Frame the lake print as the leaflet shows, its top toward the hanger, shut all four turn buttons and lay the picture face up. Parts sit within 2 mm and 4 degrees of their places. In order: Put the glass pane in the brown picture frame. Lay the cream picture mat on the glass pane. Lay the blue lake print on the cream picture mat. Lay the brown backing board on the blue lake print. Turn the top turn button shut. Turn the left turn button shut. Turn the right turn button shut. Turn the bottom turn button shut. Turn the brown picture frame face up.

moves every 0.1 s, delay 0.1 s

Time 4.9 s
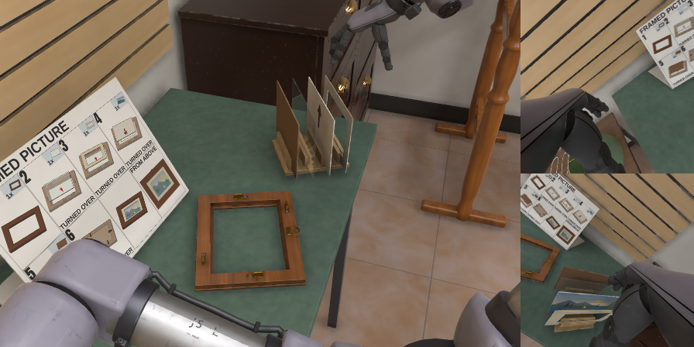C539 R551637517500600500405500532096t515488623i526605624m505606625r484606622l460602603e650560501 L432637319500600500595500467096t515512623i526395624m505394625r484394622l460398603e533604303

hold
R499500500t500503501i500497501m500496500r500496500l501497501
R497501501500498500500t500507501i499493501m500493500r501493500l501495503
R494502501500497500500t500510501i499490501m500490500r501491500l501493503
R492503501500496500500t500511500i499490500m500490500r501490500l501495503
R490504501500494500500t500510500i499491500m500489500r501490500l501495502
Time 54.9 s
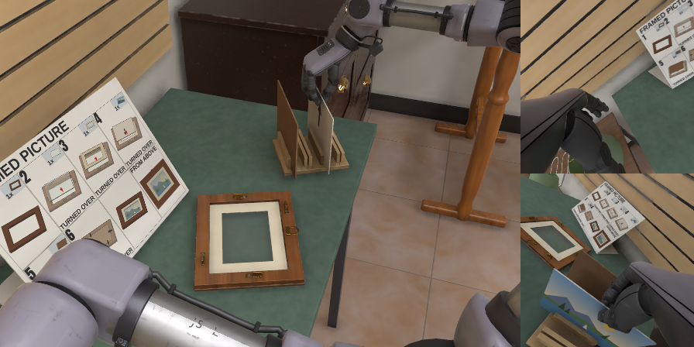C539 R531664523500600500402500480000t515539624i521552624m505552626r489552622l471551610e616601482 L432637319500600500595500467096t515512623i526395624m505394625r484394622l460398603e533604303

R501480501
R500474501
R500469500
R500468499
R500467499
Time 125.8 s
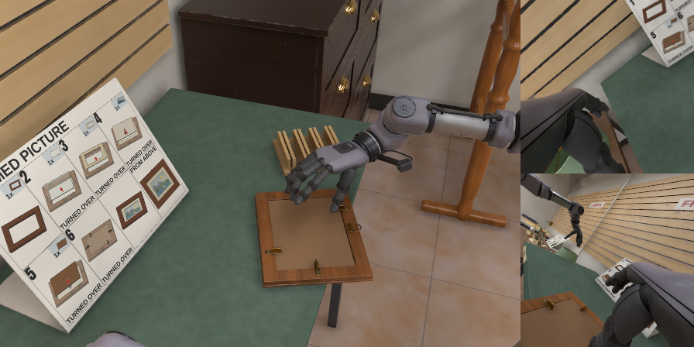C539 R524681452452581466427442464096t515490624i526604625m505601626r485599623l462596606e640643457 L432670319500600500595500467096t515512623i526395624m505394625r484394622l460398603e533637303

hold
hold
hold
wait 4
R503500501499500501500t500509502i500497501m500497500r500497500l501497501
R507501501499500502500t500512502i499493501m500493500r501493500l501495503
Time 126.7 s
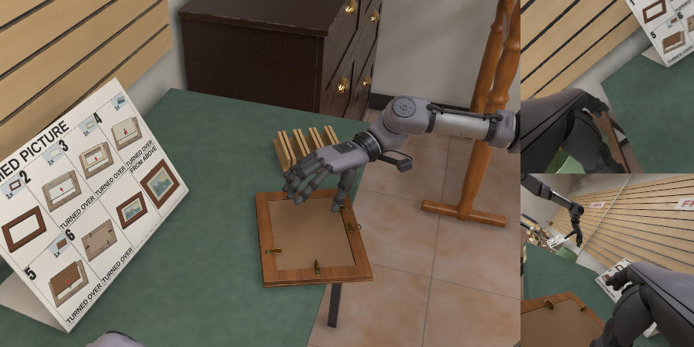C539 R524681452452581466427442464096t515488623i526604625m505606625r484606622l460602603e640643457 L432670319500600500595500467096t515512623i526395624m505394625r484394622l460398603e533637303

R511502502498499503500t500514501i499490500m500490500r501491499l501493503
R513502502496499505500t500512500i499491499m500489500r501490499l501494503
R516503503495500506500t500510500i499492499m500490500r501490500l501495502
R519503503495500506500t500509500i499491500m500490500r501490500l501494502
R520504503495500507500t500508500i499490500m500490500r501490500l502492502
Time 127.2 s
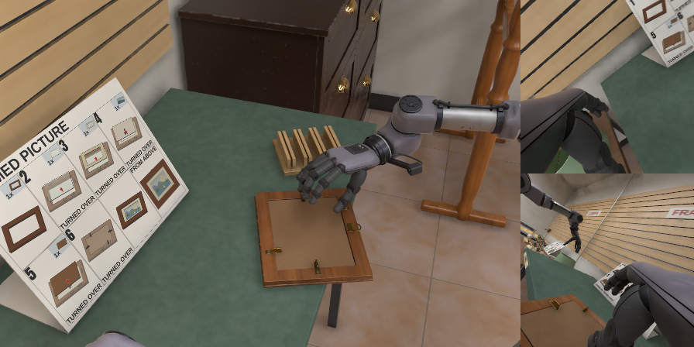C539 R530682453447575462431435467070t515507625i524590625m505592625r485592621l462594607e646638464 L432670319500600500595500467096t515512623i526395624m505394625r484394622l460398603e533637303

R519504503494500507500i499494500m500489500r501490500l502491502
R520504502494500507500t500503500i500495500m500495500r500495500l502492501
R521503502494500507500t500502500i500496500m500495500r500495500l501494500
R521503502494500507500i500498500m500499500l501495500
R520503501494500507500t500507499i500496500m500498500
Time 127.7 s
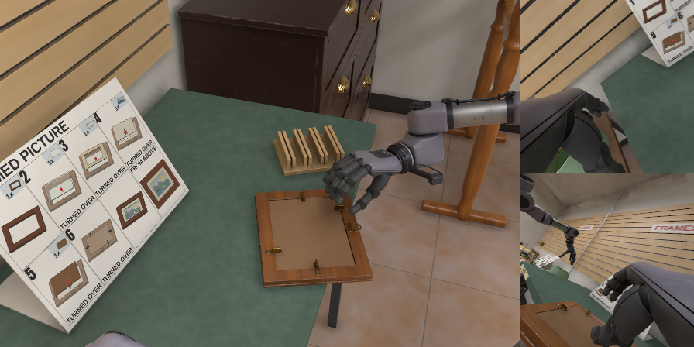C539 R541683454437564455440424475050t515515625i523579625m505580625r486580622l465581610e652631470 L432670319500600500595500467096t515512623i526395624m505394625r484394622l460398603e533637303

R520504501494500507500t500501500i500499500
R519505501495500507500t500504500i500497500m500497500
R516507501495500507500t500497500i500501500m500499500
R513511501494500507500t500498500
R510515501494499507500i500501500
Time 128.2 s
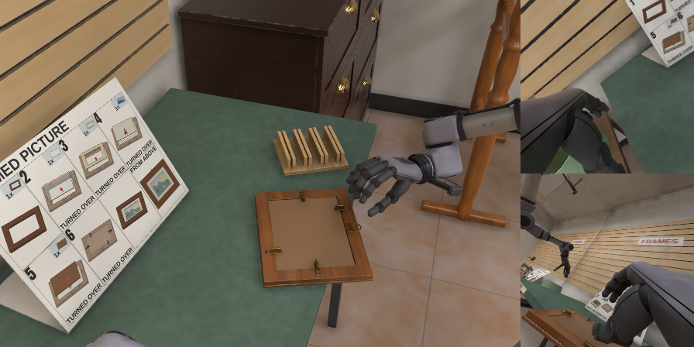C539 R551685455429550450451414484043t515519624i523576625m505577625r486578622l465578610e653631469 L432670319500600500595500467096t515512623i526395624m505394625r484394622l460398603e533637303

R507519500495499507500
R504522499495500507500
R503523498495500506500
R502521498495500505500
R501517499496500504500
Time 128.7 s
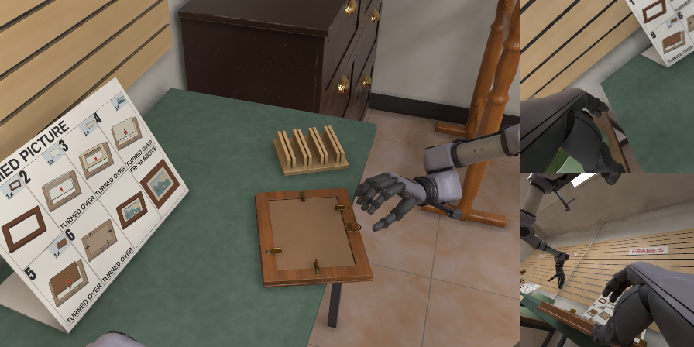C539 R555695455423534445464407493046t515517624i523577625m505577625r486578622l465578610e642640462 L432670319500600500595500467096t515512623i526395624m505394625r484394622l460398603e533637303

R501512500498500503500
R501508500498500502500
hold
R500501500500499500500
R500501500
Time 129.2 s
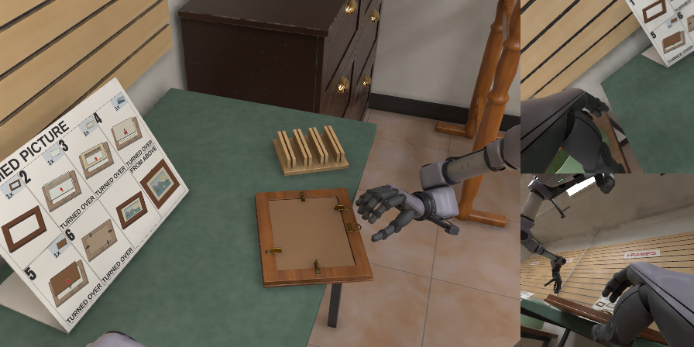C539 R555701455421526444469405498046t515517624i523577625m505577625r486578622l465578610e631644460 L432670319500600500595500467096t515512623i526395624m505394625r484394622l460398603e533637303

R500501500500500500500
hold
hold
R498500500
R496500500
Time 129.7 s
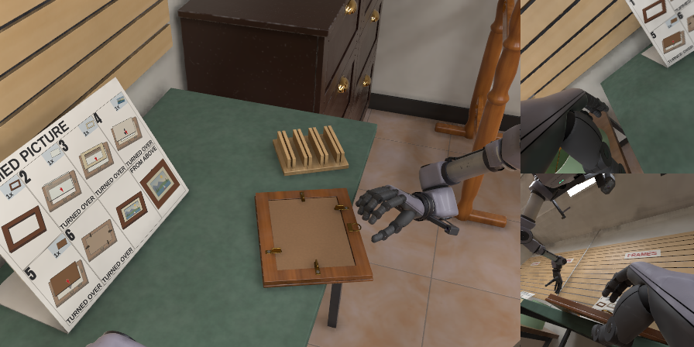C539 R556701455422527444469405498046t515517624i523577625m505577625r486578622l465578610e630644460 L432670319500600500595500467096t515512623i526395624m505394625r484394622l460398603e533637303

R494501499
R494502499
R492501499
R490501499
R488501498
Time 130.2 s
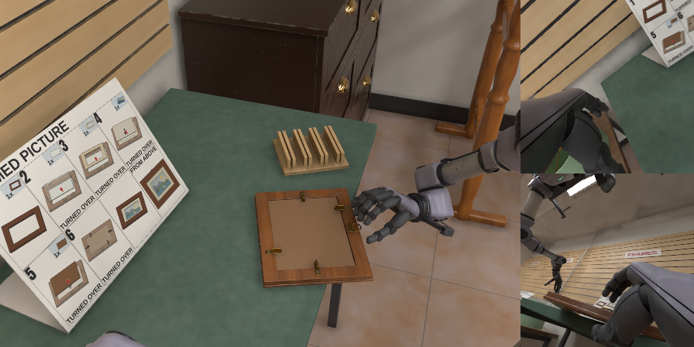C539 R552701454422526444469405498046t515517624i523577625m505577625r486578622l465578610e628645460 L432670319500600500595500467096t515512623i526395624m505394625r484394622l460398603e533637303

R487501498
R488501498
R489500499
R491500499
R492500499
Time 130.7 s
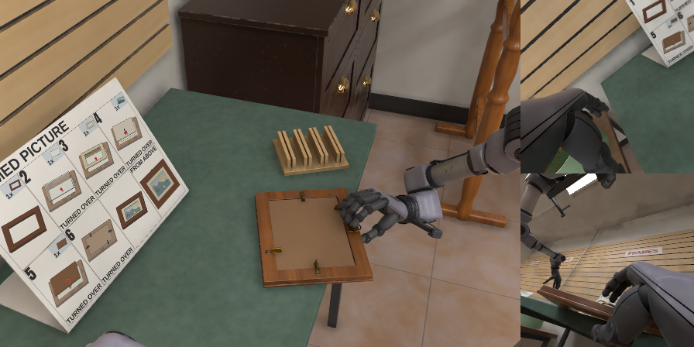C539 R546702453422526444469405498046t515517624i523577625m505577625r486578622l465578610e622646460 L432670319500600500595500467096t515512623i526395624m505394625r484394622l460398603e533637303

R494500499
hold
R499500500
hold
hold
hold
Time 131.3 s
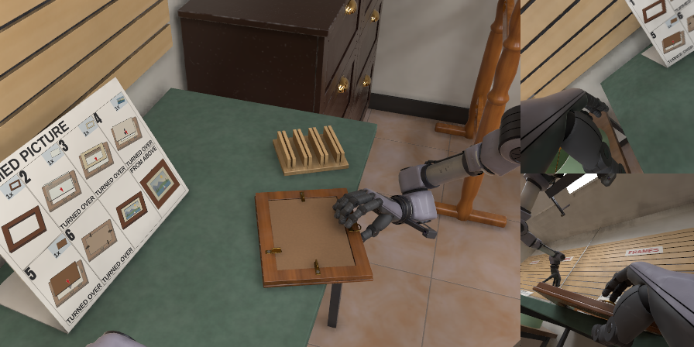C539 R543702453422527444469405498046t515517624i523577625m505577625r486578622l465578610e621646459 L432670319500600500595500467096t515512623i526395624m505394625r484394622l460398603e533637303

Rt500504500i500497500m500496500r500497500l500498500
R500501500t500505500i500495500m500495500r500495500l501496500
Rt500505500i500495500m500495500r500495500l501496500
Rt500504500i500495500m500495500r500495500l501496500
Rt500504500i500495500m500495500r500495500l501496500
Rt500504500i500495500m500495500r500495500l501496500
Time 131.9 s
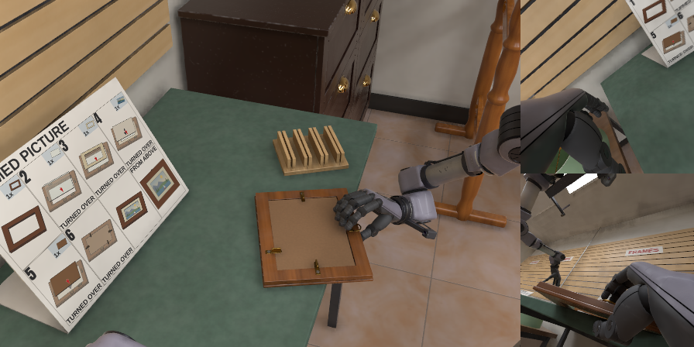C539 R543702453422527444469405498033t515523624i523571625m505570625r487571622l467573610e620646459 L432670319500600500595500467096t515512623i526395624m505394625r484394622l460398603e533637303

Rt500504500i500495500m500495500r500495500l501495500
Rt500504500i500495500m500495500r500495500l501495500
Rt500504500i500495500m500495500r500495500l501495500
Rt500505500i500495500m500495500r500495500l501494500
Rt500505500i500499500m500497500r500499500l501494500
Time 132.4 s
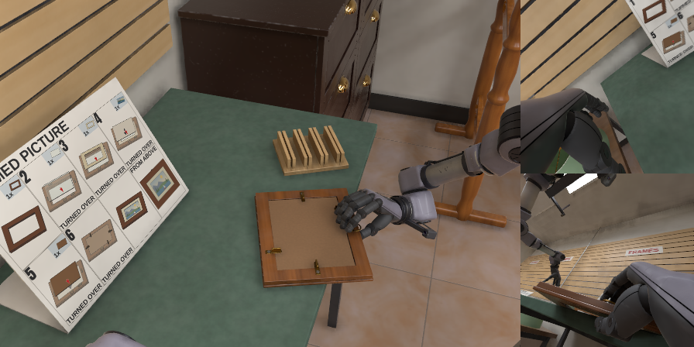C539 R543702453422526444469405498019t515529625i522563626m505562626r488564622l468565610e620646459 L432670319500600500595500467096t515512623i526395624m505394625r484394622l460398603e533637303

Rt500505500m500500499r500501500l501494500
Rt500507498i500495499m500497499r500498499l500498500
Rt502519493i499487496m500493497r500496499l500497499
Rt504529487i498482493m500490496l500495499
Rt504531486i498481493m500490496r500496499l500496499
Rt504532486m500490496r500496499l500497499
Rl500497499
Rt505531486l500497499
Rl499498500
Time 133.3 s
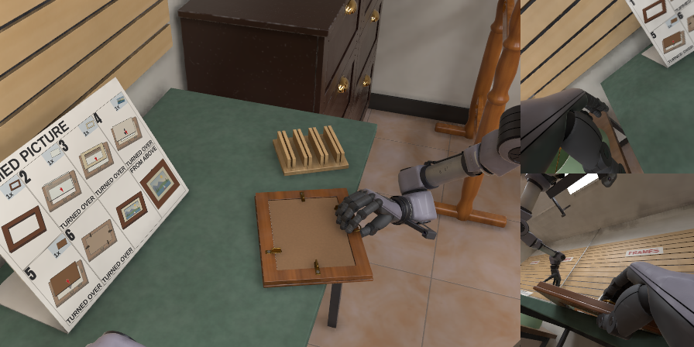C539 R543702453422526444470405497013t514533624i522561626m505560625r488562622l469561609e620646459 L432670319500600500595500467096t515512623i526395624m505394625r484394622l460398603e533637303

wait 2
Rt506531486i498481492l499497499
Rl499497499
Rr500496499l499497499
Rl499498500
Rl499499500
Rl499498500
Rl499498500
R501499501l499498499
R500497501500500497500l499497499
R500494501500500496500l499498500
R499490500500500495500r500496499l498499500
R498487500500500494500t506532485l498499500
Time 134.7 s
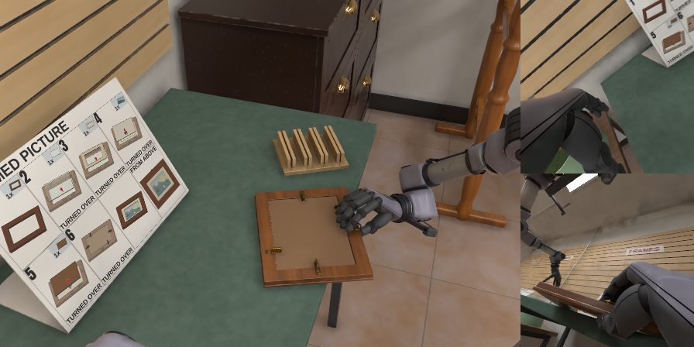C539 R543701453422528444468405497013t514532624i522561625m505560625r488562622l469561609e624646459 L432670319500600500595500467096t515512623i526395624m505394625r484394622l460398603e533637303

R498484499500500493500l498498500
R496483500500501493500l498498500
R495481501500501492500t507532486l498498500
R494481500500500492500l498498500
R494481500501500492500l498498500
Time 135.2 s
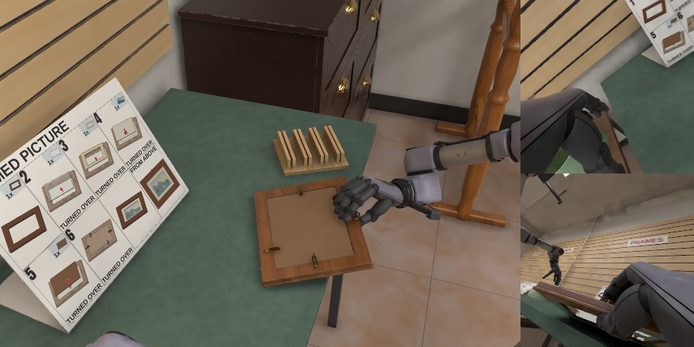C539 R541693453426539444455411497013t515532624i522561625m505560625r488562622l469561609e639642460 L432670319500600500595500467096t515512623i526395624m505394625r484394622l460398603e533637303

R493480499501500492500r500496499l498498499
R493481499500500492500m500492497l498498499
R493481499500501492500l498499500
R493481499500501492500l497500500
R491481499500500492500l497500500
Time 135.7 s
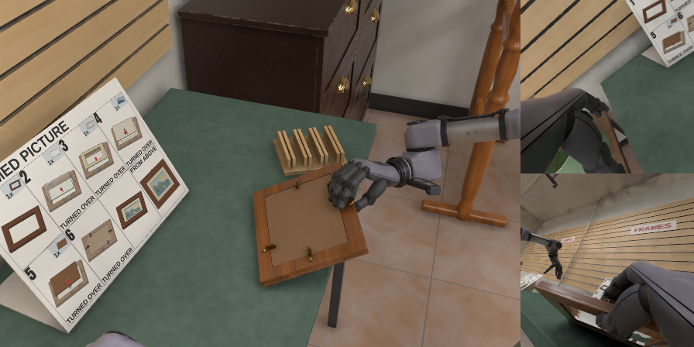C539 R538683452434551445442419495013t516532624i522561625m505559625r488561622l469560609e648636465 L432670319500600500595500467096t515512623i526395624m505394625r484394622l460398603e533637303

R489483500500500492500
R488484500500500493500
R488484499501500493500
R487484499501501492500
R487484499500501492500
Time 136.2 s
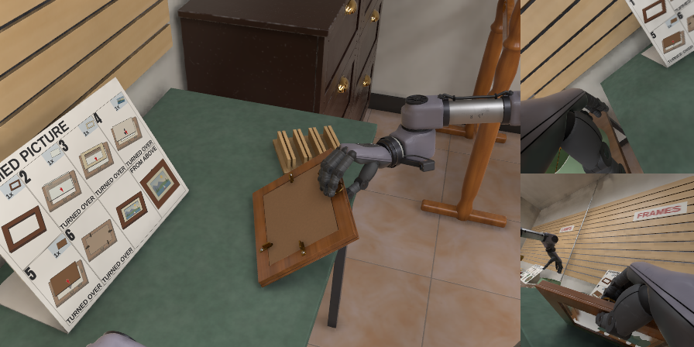C539 R532674452443561445430429494012t516533624i522561626m505559625r488560622l469561609e649633469 L432670319500600500595500467096t515512623i526395624m505394625r484394622l460398603e533637303

R487485499500501493500t504531486m500491496
R487487500500501494500
R488489500500500495500
R490491500500500496500
R494494500500501498500t503530487i498479492r500497499
